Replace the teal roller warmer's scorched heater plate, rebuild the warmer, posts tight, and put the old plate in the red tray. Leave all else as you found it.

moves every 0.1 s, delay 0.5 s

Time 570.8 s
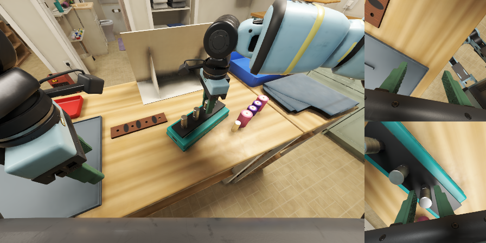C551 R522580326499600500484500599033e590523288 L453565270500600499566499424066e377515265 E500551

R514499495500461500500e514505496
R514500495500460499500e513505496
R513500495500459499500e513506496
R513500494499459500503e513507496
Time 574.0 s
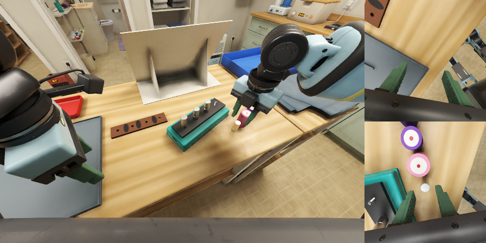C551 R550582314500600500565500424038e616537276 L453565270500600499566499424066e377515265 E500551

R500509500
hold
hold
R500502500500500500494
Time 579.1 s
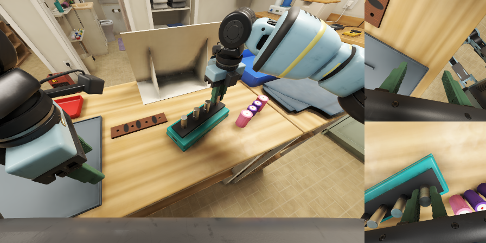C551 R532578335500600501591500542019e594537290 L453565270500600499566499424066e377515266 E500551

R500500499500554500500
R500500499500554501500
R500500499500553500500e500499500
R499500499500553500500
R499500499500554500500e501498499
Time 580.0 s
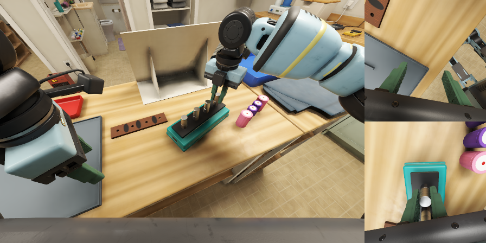C551 R533578335501600501572500431019e594537289 L453565270500600499566499424066e377515265 E500551

R500500499500554500500e500498500
R500500499500553500500
R500500499500553500500e501495499
R500500499500554500500
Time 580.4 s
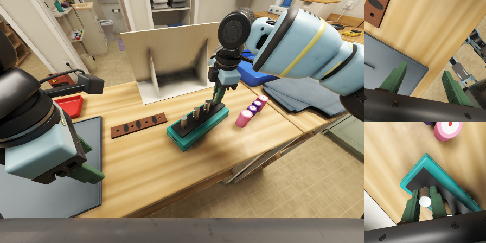C551 R533578335501600500491500400019e593536289 L453565270500600499566499424066e377515266 E500551

R500500499500554500500
R500501500500553500500
R500501500500553500500e498497501
R500501500500554500500
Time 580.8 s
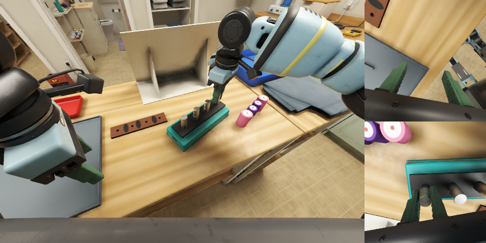C551 R533578334500600499423500436019e594535289 L453565270500600499566499424066e377515265 E500551

R500501500500554500500
R500501500500553500500e500498500
R500501500500553500500
R500501500500554500500
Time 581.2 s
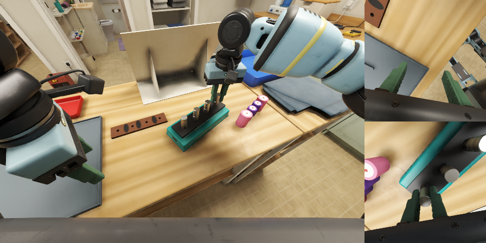C551 R532579334500600499400500500019e594535289 L453566270500600499566499424066e377516266 E500551

R500501500500554500500e500497500
R500501500500550500500
R500501500500531500500
R500501500499512500500
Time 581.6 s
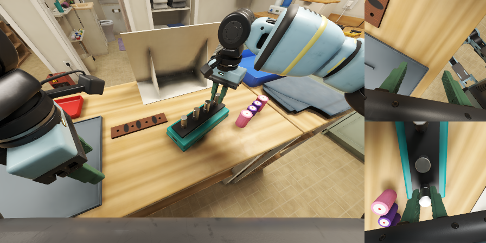C551 R532579335499600500430500571019e594534289 L453566270500600499566499424066e377516266 E500551

hold
hold
R500501500500499500514
R500501500500499500510
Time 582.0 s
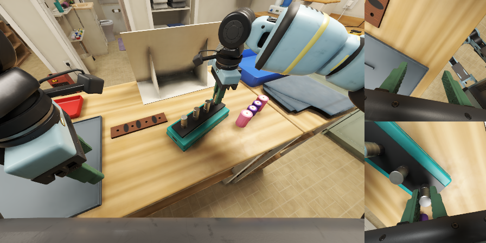C551 R532578335499600500496500600019e594533289 L453565270500600499566499424066e377515266 E500551

hold
hold
R500499500500497500500
R500500500500478500500
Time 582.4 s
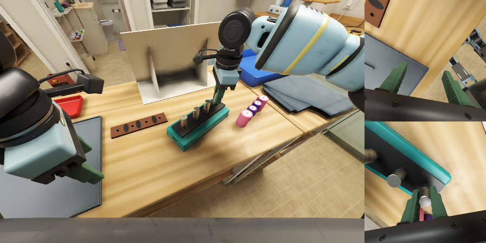C551 R532578335499600500501500600019e594533289 L453565270500600499566499424066e377515266 E500551

R500500500500458500500e500500500
R500500500500449500500
R500499500500447500500
R500500500500446500500e500501500
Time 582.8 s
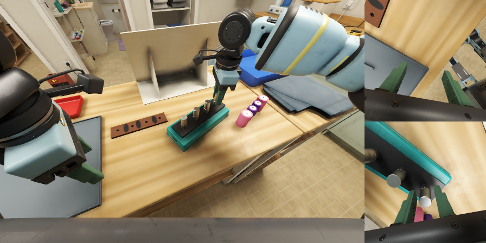C551 R532579335499600500500500600033e594533289 L453565270500600499566499424066e377515265 E500551

R500500500500446500500
R500500500500447499500
R500501500500447499500
R500500500500446500500e499501501
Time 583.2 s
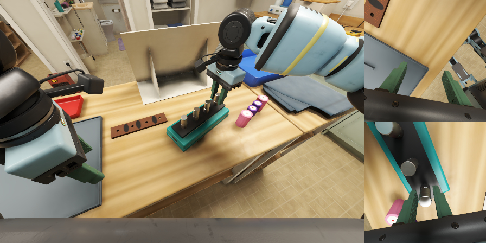C551 R532579335499600500435500576029e594534289 L453565270500600499566499424066e377515266 E500551

R500500500500446500500
R500500500500447500500
R500500500500447500500e500499500
R500500500500446500500
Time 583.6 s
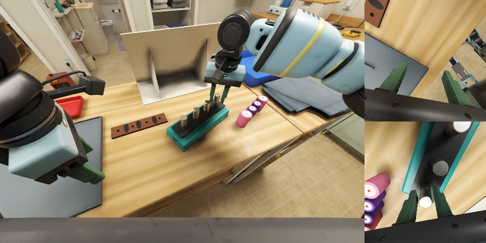C551 R532579334500600499402500517029e594535289 L453566271500600499566499424066e377516266 E500551

R500499500500446500500
R500501500500447500500
R500500500500447500500e499501501
R500500500500446500500
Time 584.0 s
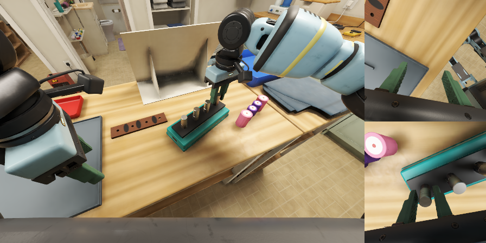C551 R533579334500600500418500442029e594536289 L453565270500600499566499424066e377515266 E500551

R500499500500446500500
R500499500500447500500e500501500
R500500500500447500500
R500500500501446500500e500498500
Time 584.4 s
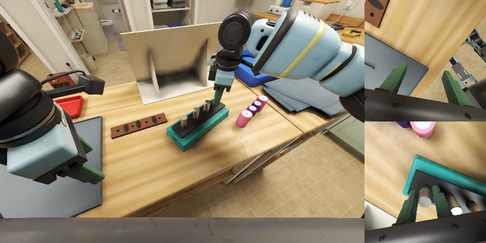C551 R533579335500600500494500400029e594536289 L453565270500600499566499424066e377515265 E500551

R499501500501446500500
R499500500500447500500
R500501500500447500500
R500500500500447500500e500499500
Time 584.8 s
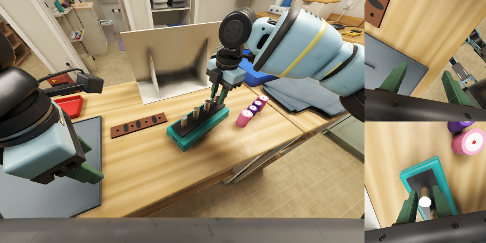C551 R533578335500600500559500419029e594537289 L453565270500600499566499424066e377515265 E500551

R500500500500450500500
R500499500500468500500
hold
hold
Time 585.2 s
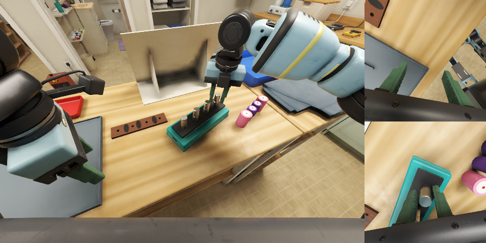C551 R532579335500600501599500486029e594538290 L453566271500600499566499424066e377516266 E500551

R500501500500500500487
hold
R500500500
hold
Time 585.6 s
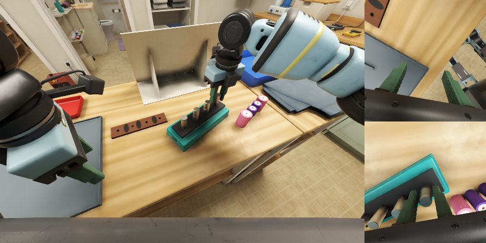C551 R532579335500600500591500542029e594538290 L453566271500600499566499424066e377516266 E500551

R500500500500504500500
R499500500500522500496
R499500500500542500500
R499500500500551500500e500498500
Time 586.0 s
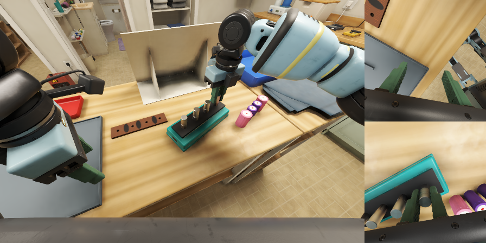C551 R532579335500600500591500542020e594538290 L453566271500600499566499424066e377516266 E500551

R500500500500553500500
R500500500500554500500
R500500500500554500500e500497500
R500500500500553500500
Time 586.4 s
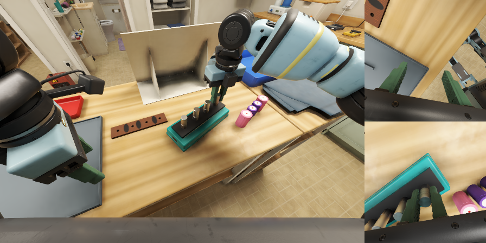C551 R532579335500600501598500522019e593538290 L453566271500600499566499424066e377516266 E500551

R500500500500553500500
R500500500500554500500e501497499
R500500500500554500500
R500500500500554500500
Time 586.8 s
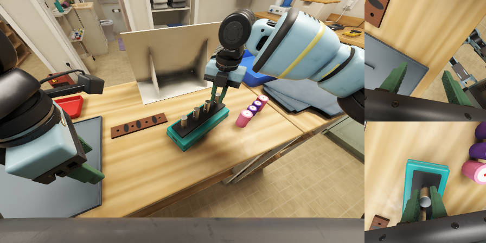C551 R533579335500600501578500438019e594537289 L453565270500600499566499424066e377515265 E500551

R500500500500553500500
R500500499500553500500e500498500
R499500499500554500500
R499500500500554500500e499496500
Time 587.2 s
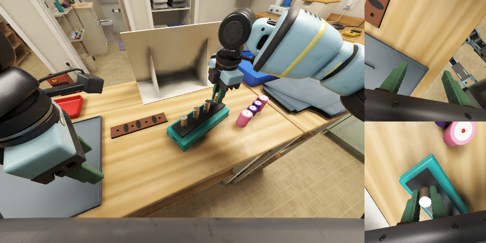C551 R533579335501600500521500402019e594537289 L453565270500600499566499424066e377515265 E500551

R499500500500553500500
R499500500500553500500
R500500499500554500500e500498500
R500500499500554500500
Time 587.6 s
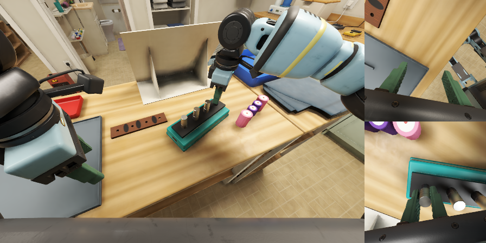C551 R533578334501600500445500417019e594536289 L453565270500600499566499424066e377515265 E500551

R500500499500553500500
R499500499500553500500e501496499
R499500499500554500500
R500500499500554500500
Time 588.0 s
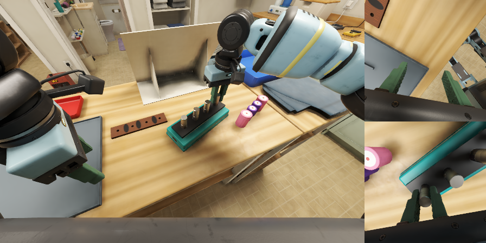C551 R532579334500600499402500481019e593536289 L453566270500600499566499424066e377516266 E500551

R500500499500553500500e500498500
R499500499500553500500
R499500499500550500500
R499500499500532500500e501497499
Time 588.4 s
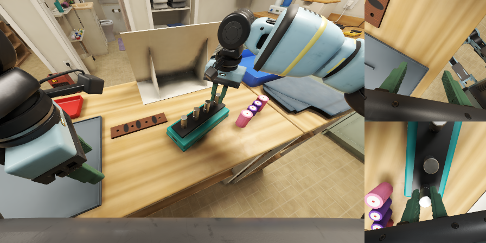C551 R532579334500600500417500556019e594534289 L453565270500600499566499424066e377515265 E500551

hold
hold
hold
R500500500500500500500
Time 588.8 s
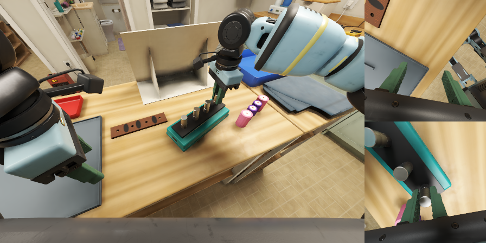C551 R532579335499600500481500598019e594533289 L453565270500600499566499424066e377515265 E500551

hold
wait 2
R500500500500500500515
R500500500500500500510
hold
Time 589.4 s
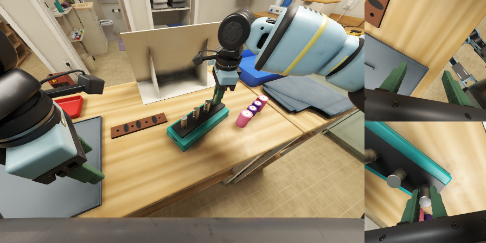C551 R532579335499600500501500600019e594533289 L453566270500600499566499424066e377515266 E500551

hold
R500500500500491500500
R500500499500471500500
R500500499500454500500
R500500500500448500500e499502501
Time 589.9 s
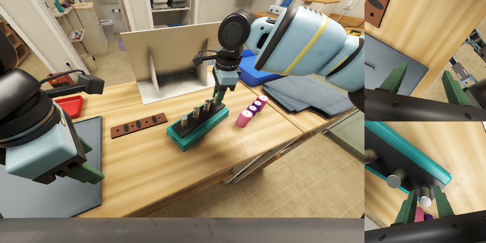C551 R532579335499600500501500600029e594533289 L453566270500600499566499424066e377515266 E500551

R500500500500447500500
R500500500500446500500
R501500500500446500500e500499500
R500500501500447500500
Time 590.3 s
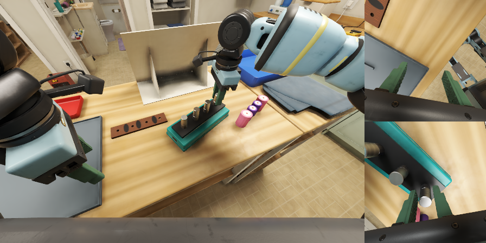C551 R532579335499600500482500598029e594533289 L453566270500600499566499424066e377515266 E500551

R500500501500447500500
R500501500500446499500
R500500500500446500500e500501500
R500500500500446500500
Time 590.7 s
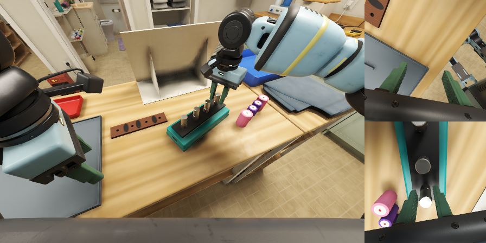C551 R532578334499600500418500557029e594534289 L453565270500600499566499424066e377515265 E500551

R500500500500447500500
R500501500500447500500
R499500500500446500500e500500500
R500500500500446500500
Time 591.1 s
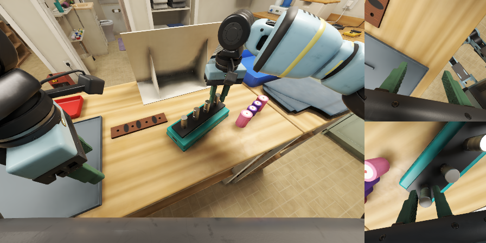C551 R532579334500600500404500472029e594536289 L453566270500600499566499424066e377515266 E500551

R500499500500447500500
R500499500501447500500e499500501
R500500500501447500500
R500500500500447500500
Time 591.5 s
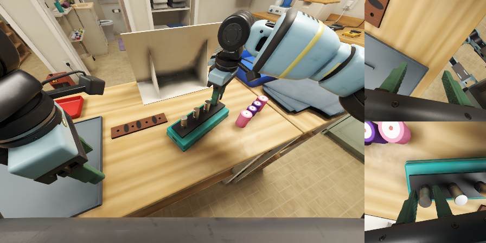C551 R533579334500600500444500417029e594537290 L453566271500600499566499424066e377516266 E500551

R500500500500446500500e500500500
R499501500500446500500
R500500500500447500500
R500501500500447500500e500501500
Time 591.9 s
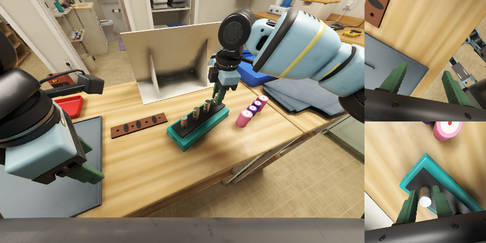C551 R533579335500600500520500402029e594537289 L453565270500600499566499424066e377515265 E500551

R500500500500446500500
R500500500500446500500
R500500500500455500500
R501500500500475500500
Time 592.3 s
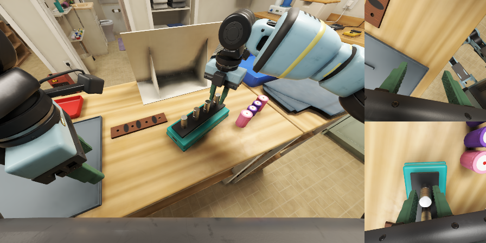C551 R533579335500600501584500445029e594537289 L453565270500600499566499424066e377515265 E500551

hold
R500500500
R500500500500501500487
hold
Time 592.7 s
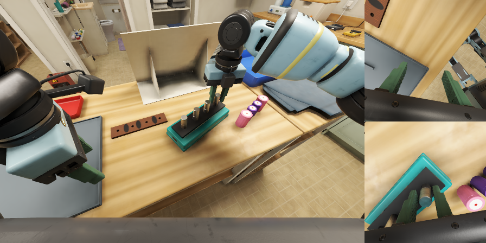C551 R532579335500600500598500521029e593538290 L453566270500600499566499424066e377516266 E500551

hold
hold
R500500500500508500500e500496500
R500500500500528500496
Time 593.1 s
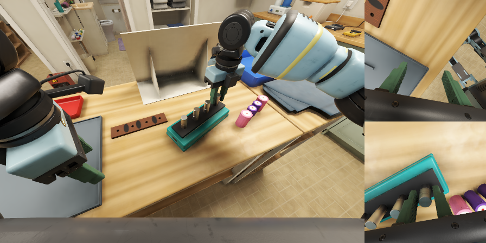C551 R532579335500600500591500542029e593539290 L453566270500600499565499424066e377516266 E500551

R500500499500546500500
R500500499501552500500e502498499
R500500499500553500500
R500500500500553500500
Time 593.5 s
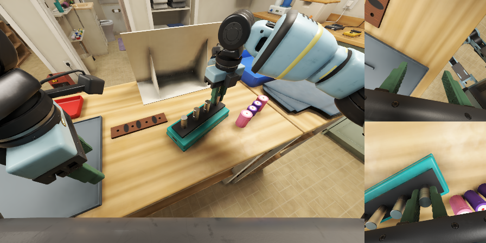C551 R532579335500600500591500541020e593539290 L453566270500600499566499424066e377515266 E500551

R500500500500554500500e500498500
R500500500500554500500
R500500499500554500500
R500499499500553500500e501496499
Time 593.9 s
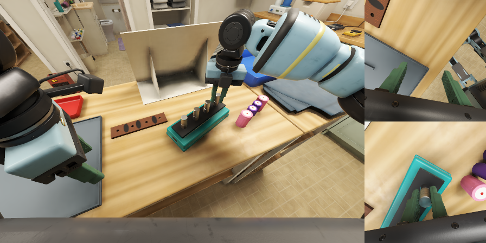C551 R533579335500600501597500477020e594538289 L453565270500600499566499424066e377516265 E500551

R500500499500553500500
R500500499500553500500
R500500499500554500500
R500500499500554500500e500498500
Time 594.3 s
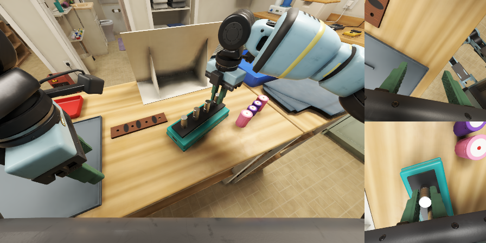C551 R533579335501600500543500410019e594537289 L453565270500600499566499424066e377515265 E500551

R500500499500553500500
R500499499500553500500
R500499499500553500500e501496499
R500499499500554500500
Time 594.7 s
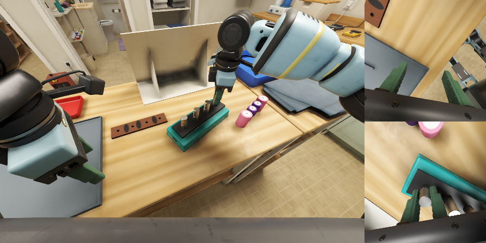C551 R533580334501600500466500406019e594537289 L453566271500600499566499424066e377516266 E500551

R500499499500554500500
R500499499500554500500e501497499
R500499499500553500500
R500499499500553500500
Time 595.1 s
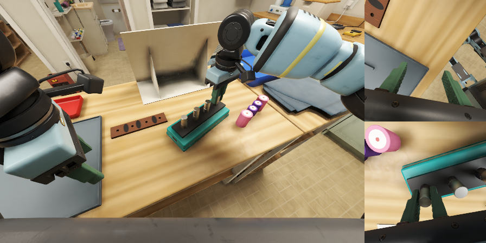C551 R532579334500600500409500458019e594535289 L453565270500600499566499424066e377515265 E500551

R500499499500554500500e501497499
R500499499500554500500
R500500499500553500500
R500500499500553500500e500497500
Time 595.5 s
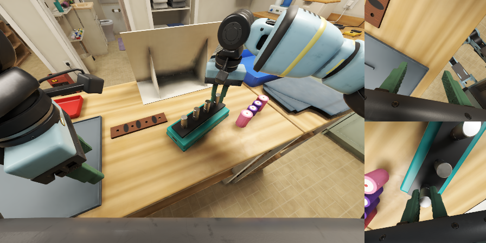C551 R532579334500600499403500526019e594535289 L453565270500600499566499424066e377515265 E500551

R500500499500545500500
R500500499500525500500
R500500499500508500500
hold
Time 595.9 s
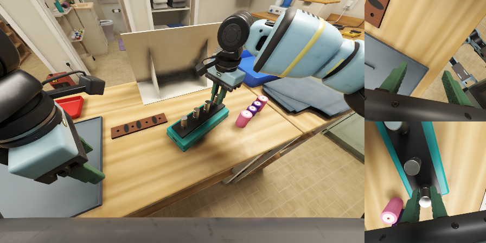C551 R532580335500600500451500587019e594534289 L453566271500600499566499424066e377516266 E500551

hold
R500500499500500500515
R500500499500500500510
hold
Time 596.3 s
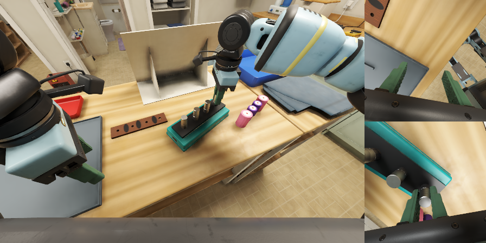C551 R532579335499600500500500600019e594533289 L453566270500600499566499424066e377515265 E500551

hold
hold
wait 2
R500500501
R500500501500491500500
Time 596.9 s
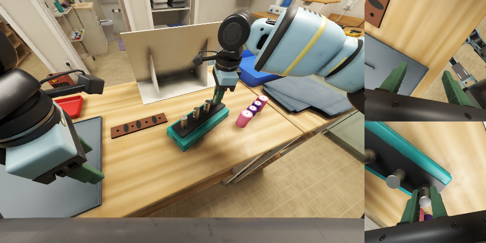C551 R532579335499600500501500600019e594533289 L453566270500600499566499424066e377515265 E500551

R500500500500471500500
R500500499500454500500e499501501
R500500500500448500500
R500499500500447500500
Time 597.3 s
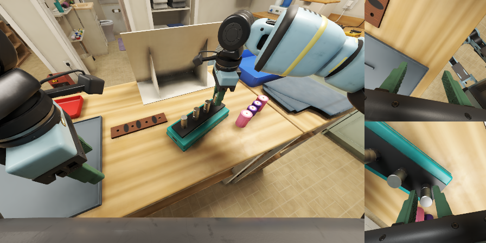C551 R532579335499600500501500600029e594533289 L453566270500600499566499424066e377515266 E500551

R500500500500446500500e500501500
R500500500500446500500
R500500500500447500500
R500500500500447500500e499502501
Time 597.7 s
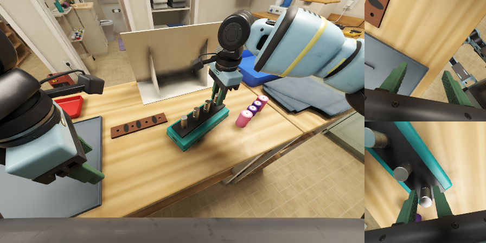C551 R532579334499600500464500593029e594534289 L453565270500600499566499424066e377515265 E500551

R499500501500446500500
R499500500500446500500
R500500500500447500500e500501500
R500500500500447499500
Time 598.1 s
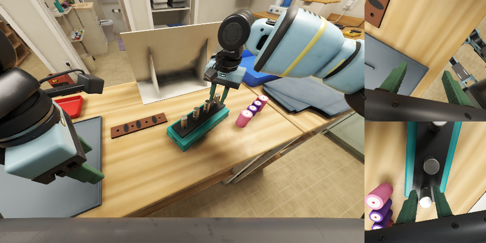C551 R532579334500600500408500540029e594535289 L453565270500600499566499424066e377515266 E500551

R500500500500446500500
R500501500500446500500e499501501
R500500500500447500500
R500499500500447500500
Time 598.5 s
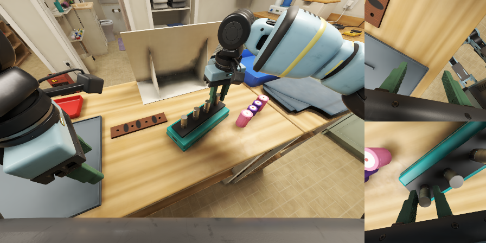C551 R532579334500600499407500462029e594536289 L453565270500600499566499424066e377515265 E500551

R500500500500446500500e500500500
R500500500500446500500
R500500500500447500500
R500501500500447500500e500500500
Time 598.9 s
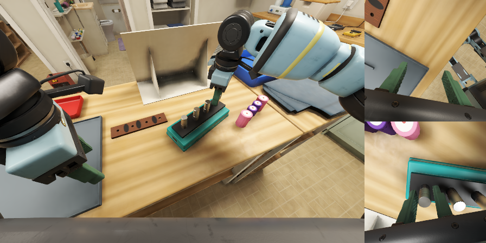C551 R533579334500600500462500408029e594537289 L453565270500600499565499424066e377515265 E500551

R500500500501447500500
R500499500501447500500
R500500500500446500500
R500501500500446500500e499502501
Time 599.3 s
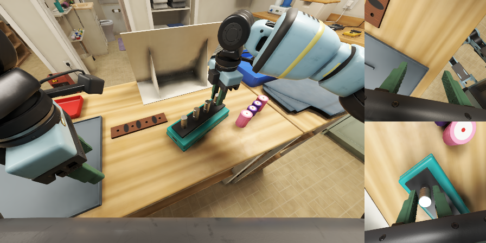C551 R533579335501600500548500412029e594538290 L453566270500600499566499424066e377516266 E500551

R500500500500446500500
R500499500500455500500
R500499500500475500500
R500501500
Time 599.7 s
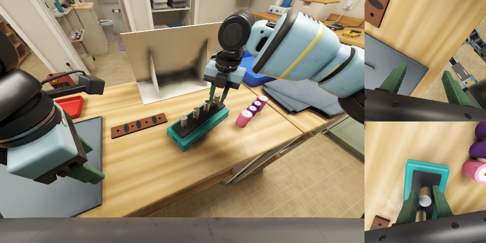C551 R533579335500600501596500472029e594538290 L453566271500600499566499424066e377516266 E500551

hold
R500500500500501500484
hold
R500500500500500500500
